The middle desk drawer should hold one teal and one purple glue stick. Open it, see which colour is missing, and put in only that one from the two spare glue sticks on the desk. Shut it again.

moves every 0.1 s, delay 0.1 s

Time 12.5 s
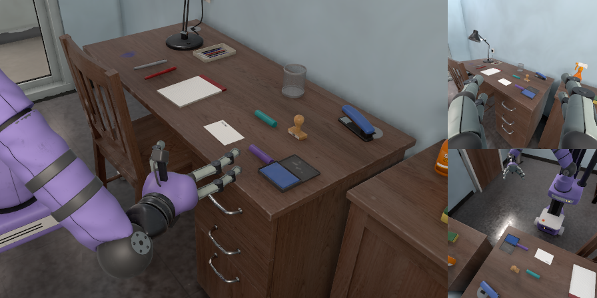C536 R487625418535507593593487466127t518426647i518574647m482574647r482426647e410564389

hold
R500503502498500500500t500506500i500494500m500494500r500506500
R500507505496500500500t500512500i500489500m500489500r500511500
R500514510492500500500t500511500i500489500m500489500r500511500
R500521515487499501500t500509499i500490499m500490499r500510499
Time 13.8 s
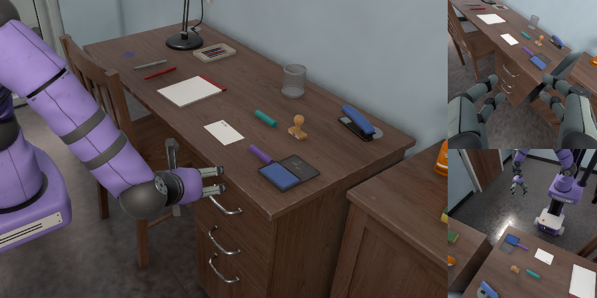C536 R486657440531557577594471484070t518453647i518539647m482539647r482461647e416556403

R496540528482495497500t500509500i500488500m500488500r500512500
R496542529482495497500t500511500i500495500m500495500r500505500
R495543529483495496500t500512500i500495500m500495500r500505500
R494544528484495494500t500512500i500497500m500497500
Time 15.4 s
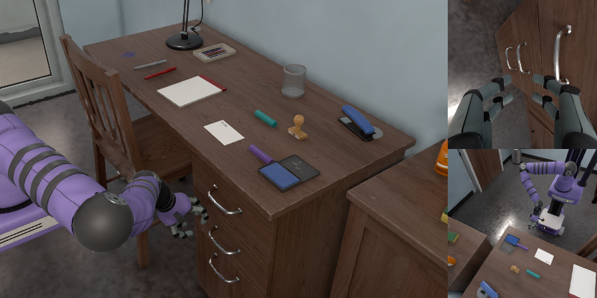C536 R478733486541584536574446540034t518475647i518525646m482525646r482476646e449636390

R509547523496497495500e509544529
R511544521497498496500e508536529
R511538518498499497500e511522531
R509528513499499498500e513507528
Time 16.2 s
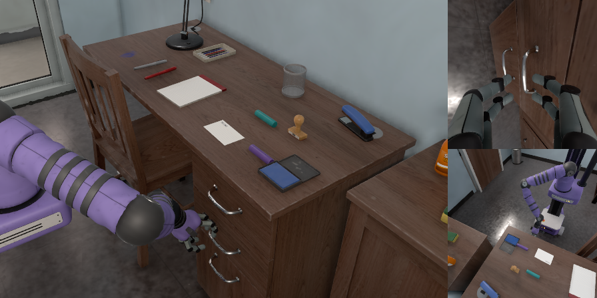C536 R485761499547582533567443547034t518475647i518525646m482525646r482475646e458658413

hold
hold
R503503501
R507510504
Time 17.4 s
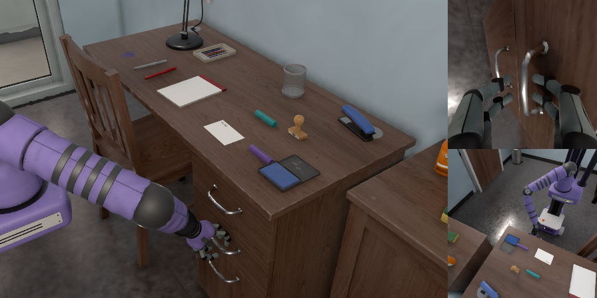C536 R495777505547582533567443547034t518475647i518525646m482525646r482475646e461663429

hold
R500500500t500501500i500499500m500499500r500501500
R501501500t500505500i500495500m500495500r500505500
hold
Rt500505500i500495500m500495500r500505500
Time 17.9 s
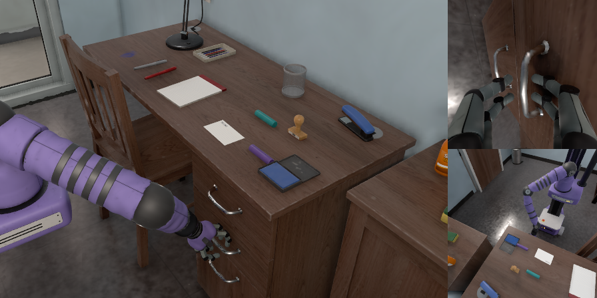C536 R495778505547582533567443547029t518478647i518522647m482522647r482478646e461664429

Rt500505500i500495500m500495500r500505500
R500500501t500505500i500495500m500495500r500505500
Rt500505500i500495500m500495500r500505500
Rt500505500i500495500m500495500r500505500
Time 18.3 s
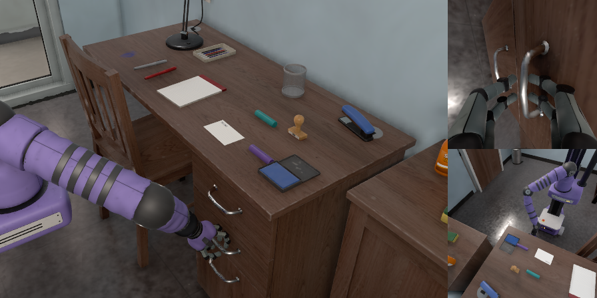C536 R495778505547582533567443547015t518485647i518516647m482516647r482484646e461664430

Rt500505500i500495500m500495500r500505500
R499500499t500505500i500495500m500495500r500505500
R495500496t500505500i500495500m500495500r500505500
R490500493t500505500i500495500m500495500r500505500e500497495
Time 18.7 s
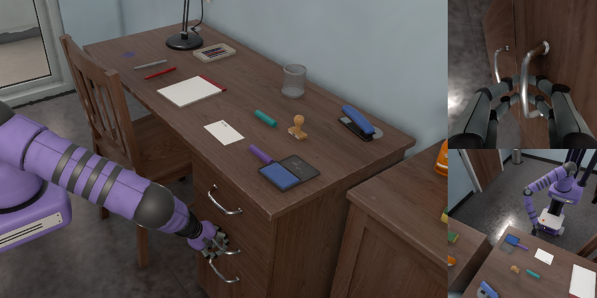C536 R495778505547582533567443547005t518490647i518511647m482511647r482489647e461664430

R483500488t500505500i500498500m500499500r500505500e500495493
R475500483t500501500i500494498m500494498r500501500
R467500477500500500500t500507496i500477490m500477490r500512494
R463499474t500518489i500460478m500460478r500527483
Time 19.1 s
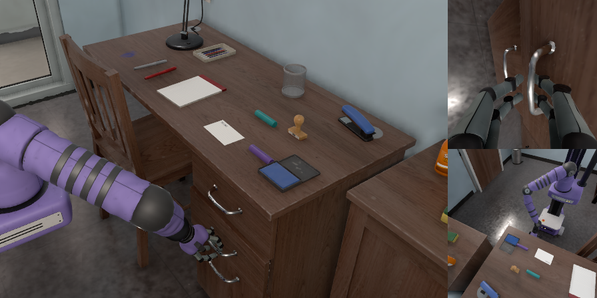C536 R488778500547582533567443547008t518495646i518518650m482519650r482494646e461663427

R461499473t500527480i500448462m500448462r500538469e486506469
R461500473t500524481i500454463m500453462r500534470e484507468
R462499474t500524482i500455464m500454463r500535471e484506471
R462498473r500534472e483504471
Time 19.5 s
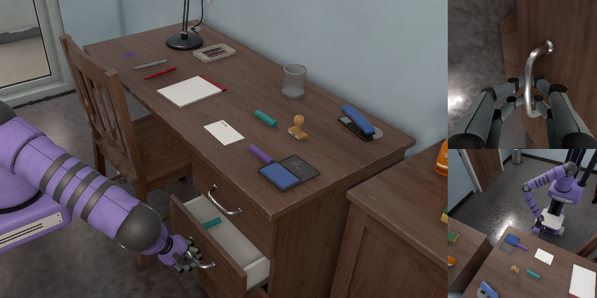C536 R473778489547582533567442547000t518502642i518508646m482509647r482501642e456665415

R462498473e482504472
R464498475e482504474
R468498478i500454463e484503477
R473498481i500454462e486502481
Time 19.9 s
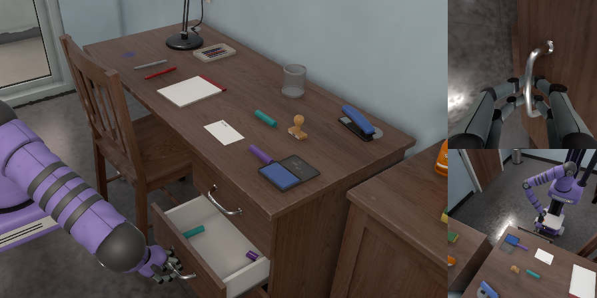C536 R459778479547582533567442547000t518502642i518509647m482509647r482501642e449667404

R479498486
R485498489
hold
R494498496
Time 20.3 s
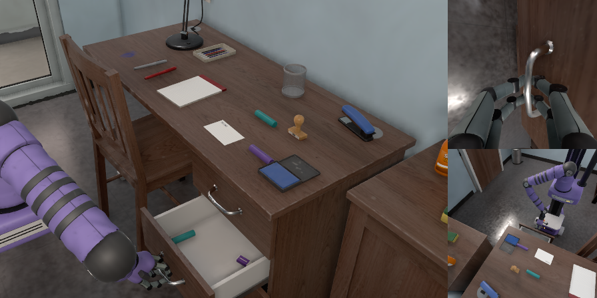C536 R452778475547582533567442547000t518502642i518509647m482509647r482501642e445668399

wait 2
R497498498t500508496i500472484m500472485r500515491
R498498499t500493504i500499500m500499500r500494504
Rt500487504i500504499m500504500r500487504
Rt500482503i500509499m500509499r500482504
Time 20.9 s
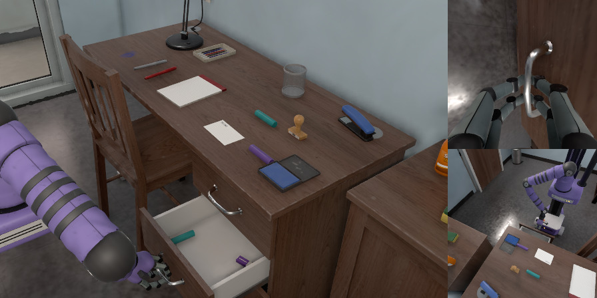C536 R452778475547582533567443547000t518499644i518510648m482511648r482499644e445668399

R499499499t500480502i500515499m500515499r500480502
R499498499t500484501i500517499m500517499r500483501
R496493497i500511499m500510499
R493485493i500504500m500503500
